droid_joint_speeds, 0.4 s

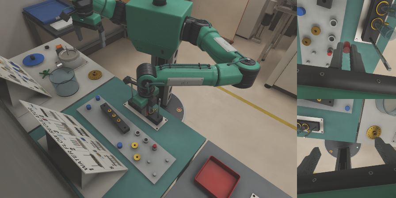R joints 132 37 -100 105 -54 97 -113, 481 -142 360, 0 0 -100, 0 -100 0, 110. L joints 101 39 -93 101 98 -92 -46, 587 174 158, 1 0 -100, -96 29 0, 15. Torso joints 593. Camera 1052 388 826, -60 -26 -75, -42 91 2

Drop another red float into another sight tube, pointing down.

[0.00, 0.00, 0.00, 0.00, 0.00, 0.00, 0.00, 0.00, 0.10, -0.04, 0.12, 0.51, 0.15, -0.05, 0.57, 1.00, 0.000]
